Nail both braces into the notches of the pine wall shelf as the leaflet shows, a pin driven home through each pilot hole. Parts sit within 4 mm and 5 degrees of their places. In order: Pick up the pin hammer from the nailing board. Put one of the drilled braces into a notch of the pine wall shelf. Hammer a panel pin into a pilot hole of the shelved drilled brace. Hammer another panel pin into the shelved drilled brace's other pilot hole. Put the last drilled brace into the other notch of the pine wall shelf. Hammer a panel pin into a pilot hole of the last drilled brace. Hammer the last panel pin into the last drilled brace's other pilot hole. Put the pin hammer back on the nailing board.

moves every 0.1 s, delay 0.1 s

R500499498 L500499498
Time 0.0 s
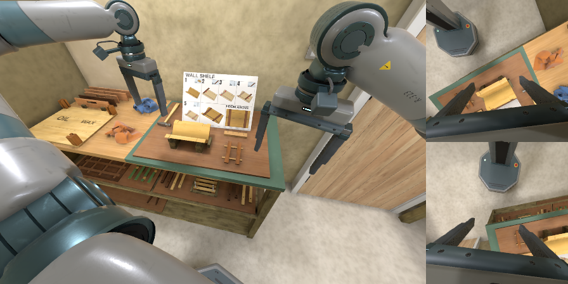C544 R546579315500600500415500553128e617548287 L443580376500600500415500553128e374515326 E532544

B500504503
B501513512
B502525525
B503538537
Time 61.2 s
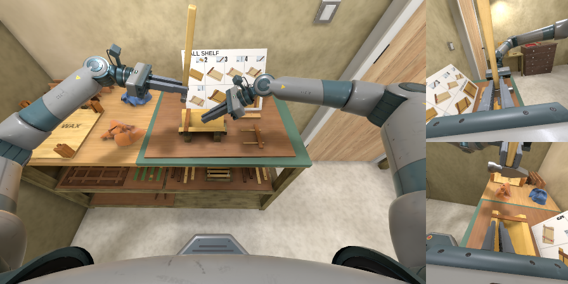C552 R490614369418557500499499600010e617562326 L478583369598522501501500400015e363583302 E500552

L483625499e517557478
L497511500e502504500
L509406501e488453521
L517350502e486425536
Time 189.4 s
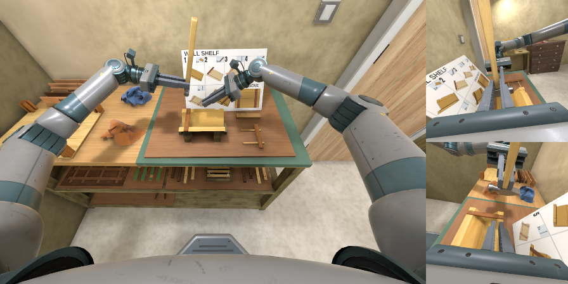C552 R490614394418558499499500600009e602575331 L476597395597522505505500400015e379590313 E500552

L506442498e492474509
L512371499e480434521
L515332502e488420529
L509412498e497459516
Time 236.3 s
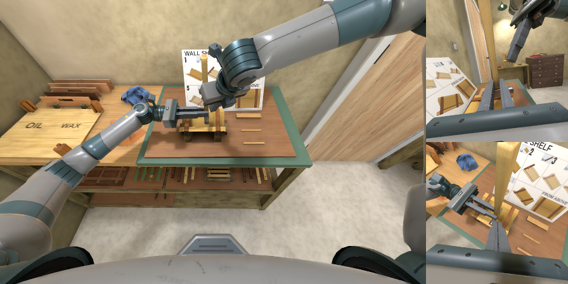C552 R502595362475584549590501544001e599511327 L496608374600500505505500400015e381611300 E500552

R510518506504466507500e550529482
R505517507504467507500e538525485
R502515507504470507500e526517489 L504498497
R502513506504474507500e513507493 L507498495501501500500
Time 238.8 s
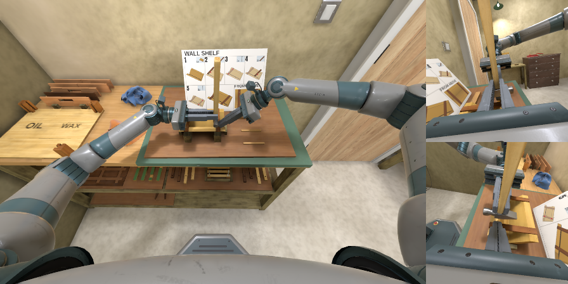C552 R507623369426567499498500600001e625560320 L506608369600501501501500400015e384612302 E500552

hold
hold
hold
hold
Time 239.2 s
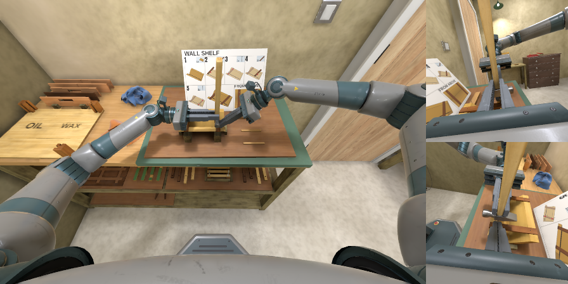C552 R507623368426567499498500600001e625560320 L507608369600501501501500400015e385612303 E500552

R500500499 L500501499
R500501499 L501504499
R500501499 L501506499
R500501499 L501506499
L501506499500500501500
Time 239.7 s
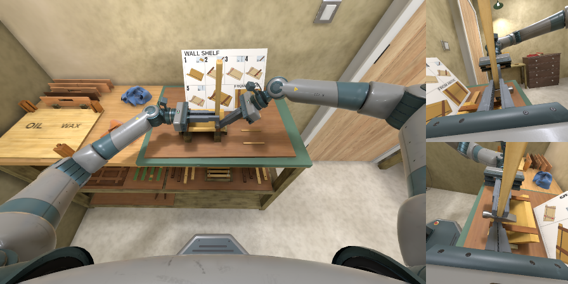C552 R507623368426567499498500600001e625560320 L507610369600501501501500400015e385613302 E500552

L501507499500500502500
L501509499500500503500
L501512499500499504500
L501516499499499505500
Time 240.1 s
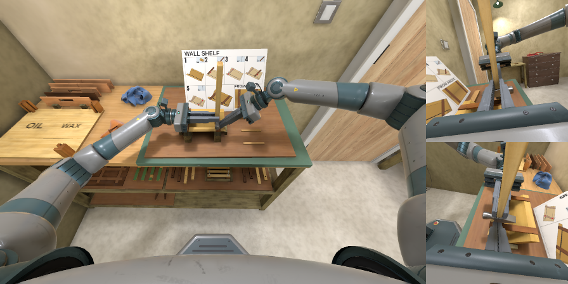C552 R508624369425567499499500600001e625560321 L508611369600502501501501400015e386613303 E500552

R500500500500500500500 L500519499499499507500
L500523499499500508500
L501525499500500508500
hold
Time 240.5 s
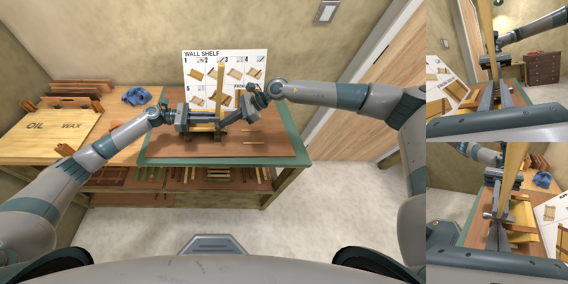C552 R508624369425567499499500600001e625561321 L508612370600504502502500400015e386612304 E500552

L500526499
L500525499
hold
hold
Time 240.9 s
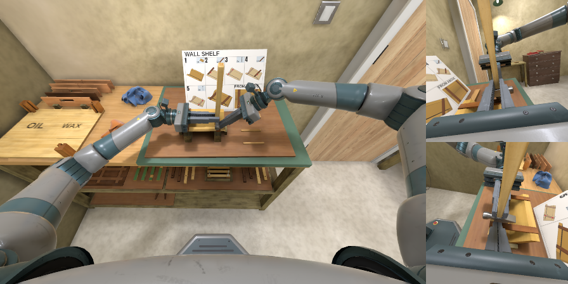C552 R508624370426567499499500600001e625561322 L508612370600503501501501400015e386613304 E500552

L500518499499500506500
L500512499499500504500
L500506499499500501500
L501499498499500499500
L501494498
L502489498500500500500
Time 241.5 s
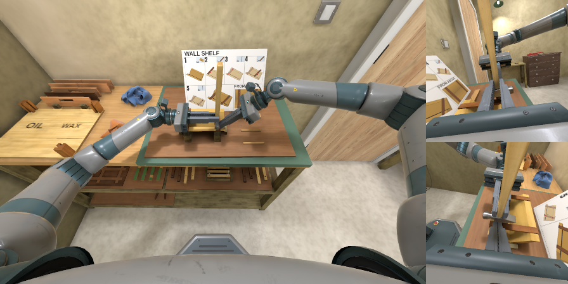C552 R508624369426567499499500600001e625561321 L507612369600502501501500400015e386613303 E500552

R500498499 L501488497
L500491498
hold
L500498499500500499500
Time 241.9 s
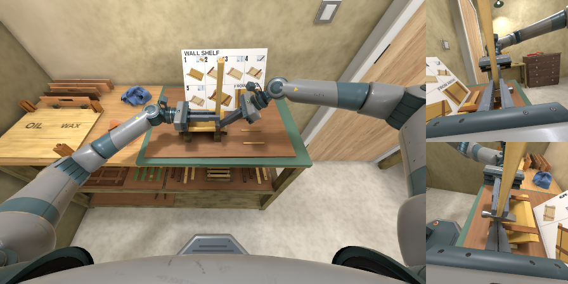C552 R508624369425567499499500600001e625560320 L508609369600502501501500400015e385612303 E500552

hold
hold
hold
L499501498
L499504498
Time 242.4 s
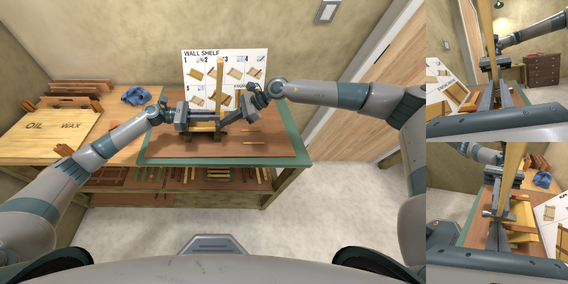C552 R508624369425567499499500600001e625560320 L508609369600502501501500400015e385612303 E500552

L499507499
L499508499500500501500
L499509499500500502500
L499510499500500503500
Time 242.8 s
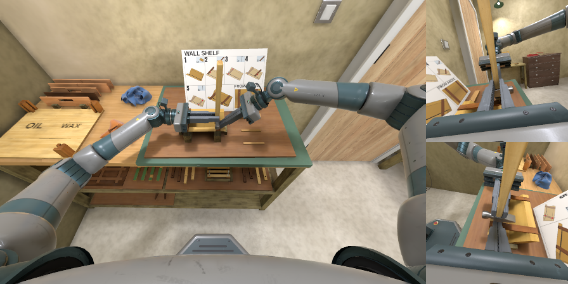C552 R508624369425567499499500600001e625560320 L508611369600502501501500400015e386613302 E500552

L499512500500500504500
L499517500500500506500
L499521500500499507500
L498524500500499508500
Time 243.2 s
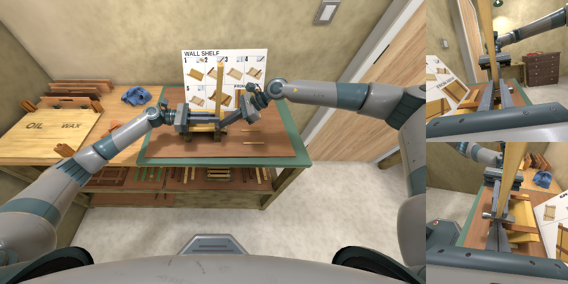C552 R508624369426567499499500600001e625561321 L508612369600503501501500400015e386613303 E500552

hold
L498524500
hold
hold
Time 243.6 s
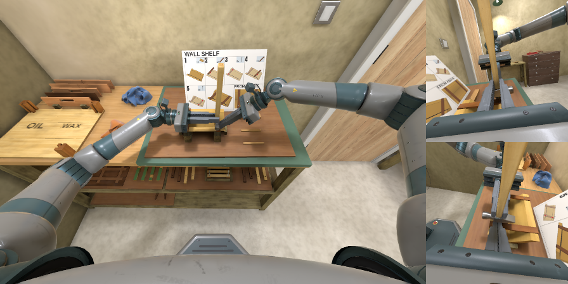C552 R508624370426567500499500600001e625561322 L507612370600503501501501400015e386613304 E500552

L499518501499499506500
L499512501499499504500
L499505500499499501500
L499499500500500499500
L499493499500500499500
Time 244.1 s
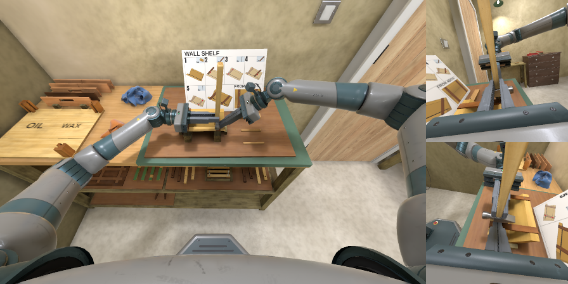C552 R508624369426567499499500600001e625561321 L507612369600502501501500400015e386613303 E500552

L500489499
L500488498
hold
hold
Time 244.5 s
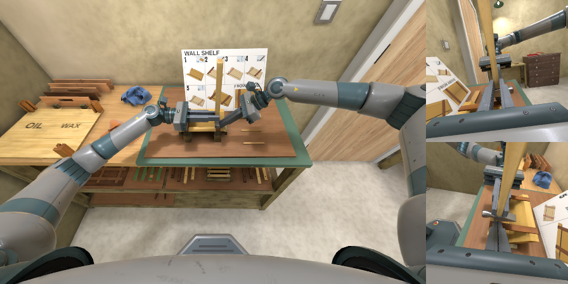C552 R508623369426567499499500600001e625560320 L507609369600502501501500400015e385613302 E500552

hold
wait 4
R500498498
hold
R500497499
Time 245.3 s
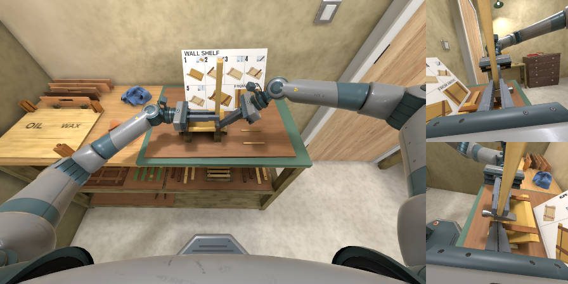C552 R508624368425567499499500600001e625560320 L507609369600502501501500400015e385612302 E500552

hold
R500498499
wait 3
R499500499
hold
hold
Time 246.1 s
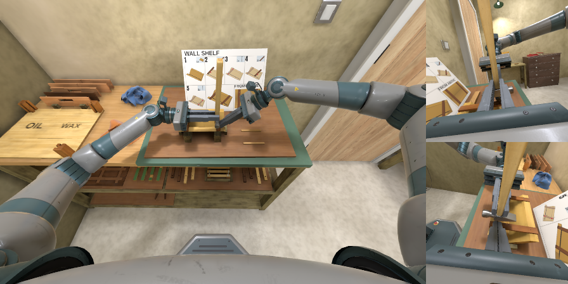C552 R508623368425567499499500600001e625560320 L507609369600502501501500400015e385612302 E500552

R499500499
R499501499
R500502498
R500502498
R500503498
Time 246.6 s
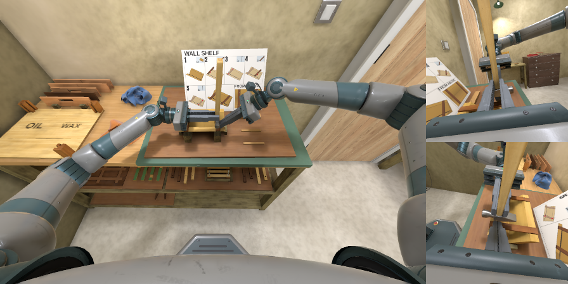C552 R507624369425567499499500600001e625560320 L507609369600502501501500400015e385612302 E500552

hold
hold
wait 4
R500500499500500500514
R500500499500500500509
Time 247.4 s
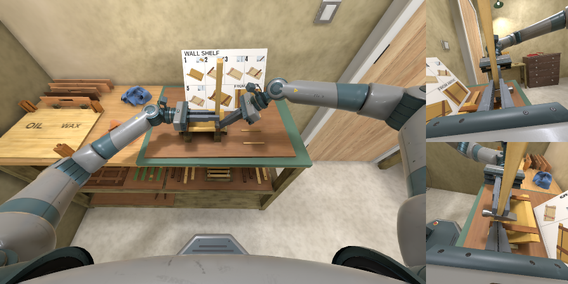C552 R507624368425566499499500600001e625561320 L507609369600502501501500400015e385613302 E500552

hold
hold
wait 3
R504498499
R509497499
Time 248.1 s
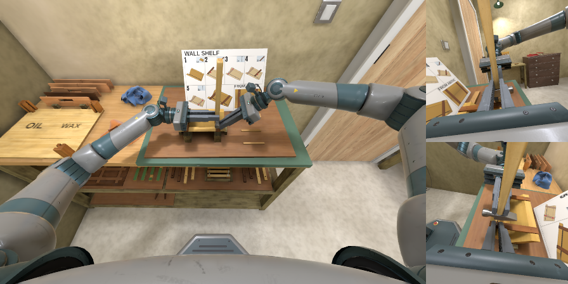C552 R508624368425566499499500600009e625561320 L507609369600502501501500400015e385612302 E500552

R516493499500500501500
R522488499500500503500
R531482499500500506500
R536477499500500508500
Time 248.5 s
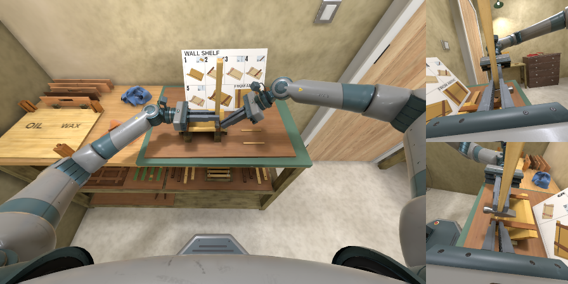C552 R512623368425566499499500600009e629561317 L507609369600502501501500400015e385612302 E500552

R535478499500500508500 L502495498500502502500
R527482499500500507500 L504492498501505505500
R515490498 L507486497501509510500
R506494499 L508483497501512513500
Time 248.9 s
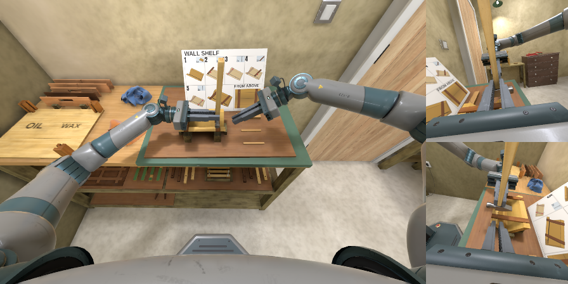C552 R523616369419559499499500600009e637564309 L508608368600504499499500400015e385611304 E500552

R501498499 L507483497501512513500
L505486498501509511500
L502491499501505507500
hold
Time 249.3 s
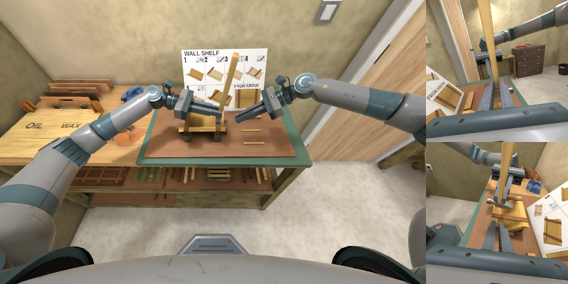C552 R525615369418557499499500600009e638564308 L510604368597518486486500401015e387599314 E500552

hold
L499498498500500499500
hold
hold
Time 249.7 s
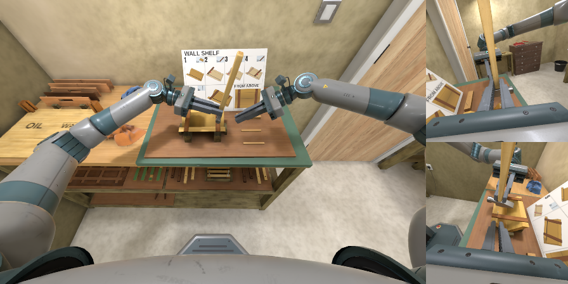C552 R525615368418557499499500600009e638564308 L511602368596522485484500401015e388597316 E500552

hold
L499499499
R499499498
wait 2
R499499499
hold
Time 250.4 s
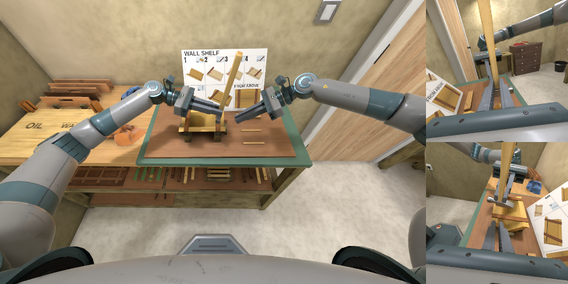C552 R525615368418557499499500600009e638564308 L510603368597521485484500401015e388597316 E500552

hold
L502478498e499486507
L506451498
L511402499
L513382499
L507449499
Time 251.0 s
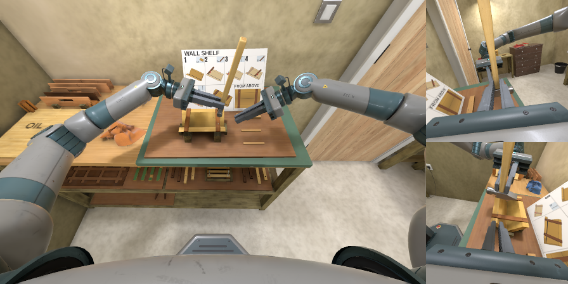C552 R525615368418557499499500600009e638564308 L512589368597521485484500401015e387589319 E500552

L497552498e504530490
L485646500e505580468
L477669501
L485577499
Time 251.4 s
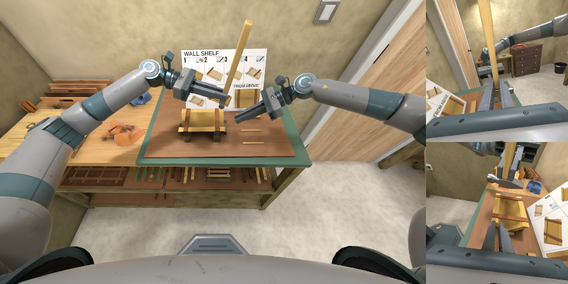C552 R525615369418557499499500600009e638564308 L512592368596521484484500401015e387590320 E500552

L498452497
L507371495e486423532
L512333495e492407538
L507415494
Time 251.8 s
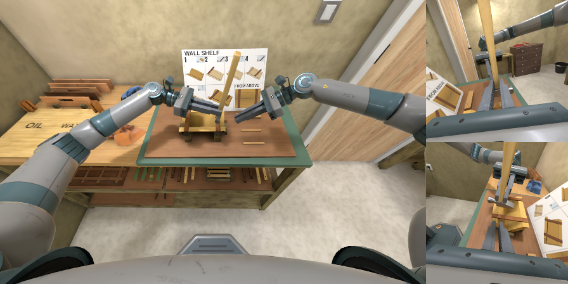C552 R525615368418557499499500600009e639564308 L511596368597520485485500401015e387593317 E500552

L502527495
L495631499
L491676501e520596464
L495602498
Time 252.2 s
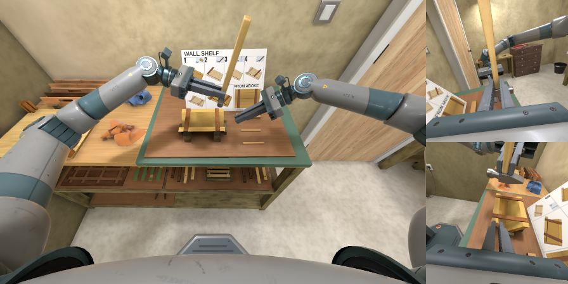C552 R525615369418557499499500600009e638564308 L512589368596522485484500401015e387589320 E500552

L504476497
L510380497
L515329502e496406542
L508392500
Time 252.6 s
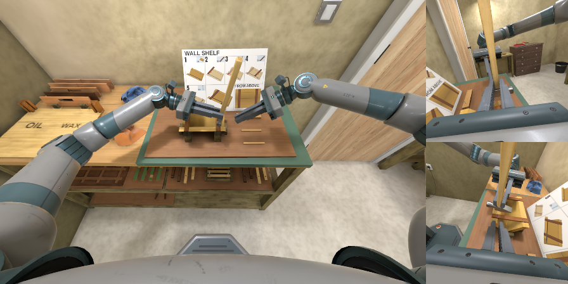C552 R525615368418558499499500600009e639564308 L512599368597520485485500401015e389595317 E500552

L499503499
L489612499
L480673500e511594461
L484623498e509563471
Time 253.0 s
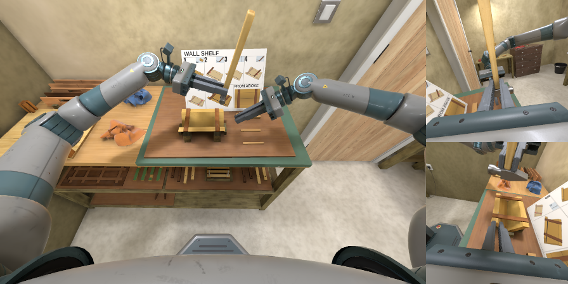C552 R525615369418557499499500600009e638564308 L513586369596522485484500401015e388587321 E500552

L498500497e499498500
L509389498e491439528
L514334501e494407542
L508383499e499436528
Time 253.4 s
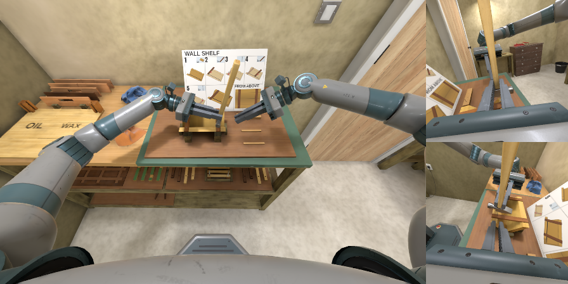C552 R525615368418558499499500600009e639564308 L511602369597520485485500401015e389596316 E500552

L499495497
L491606496
L487671497
L491633497
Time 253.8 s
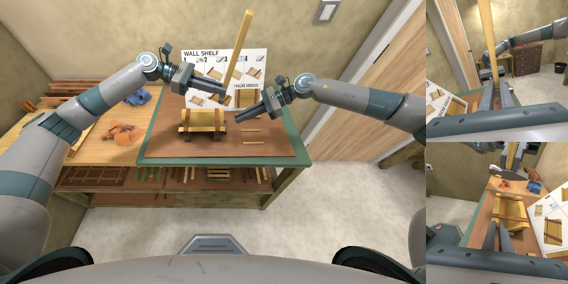C552 R525614369418557499499500600009e638564308 L512586369596522485484501401015e387587321 E500552

L500514498e503505499
L508400500
L514342500
L512363497
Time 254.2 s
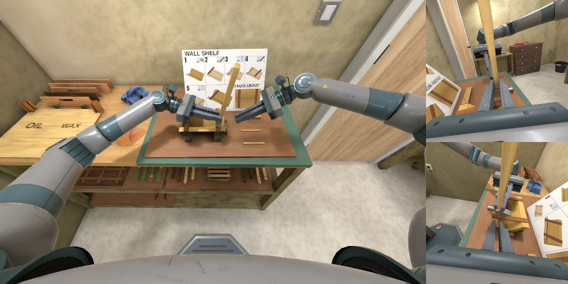C552 R525615368418558499499500600009e639564308 L511605369597520485485499401015e389598316 E500552

L502471493
L490585494e500549479
L482664498e508589462
L482653499
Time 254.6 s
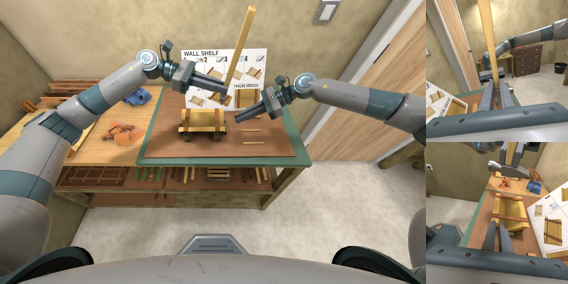C552 R525614369418557499499500600009e638564308 L513584369596522485484501401015e387586322 E500552

L493542498
L504417498
L509355498e486415536
L510343498
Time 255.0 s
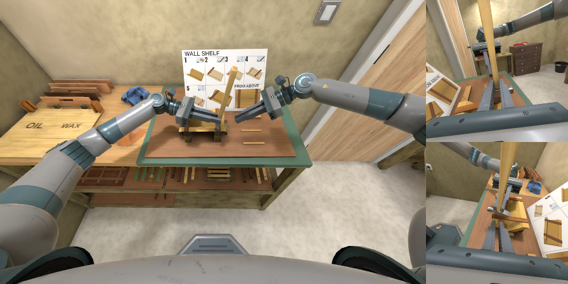C552 R525615369418558499499500600009e639564308 L510609368597519485485499401015e389600314 E500552

L503444495
L496559495
L489651497e510585467
L488666498
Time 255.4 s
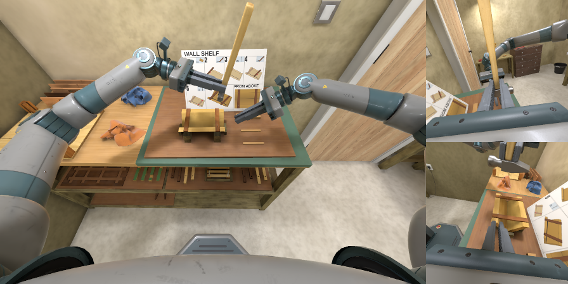C552 R525615369418557499499500600009e638564308 L512581368596523485484501401015e386584322 E500552

L497567498
L507451499
L507446499
L504484501
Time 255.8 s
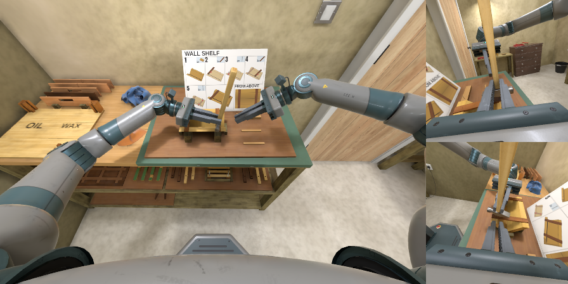C552 R525615368418558499499500600009e639564308 L510612368597519485484499401015e390602314 E500552

L498538498e507518494
L496544499
L496527499
L497516498
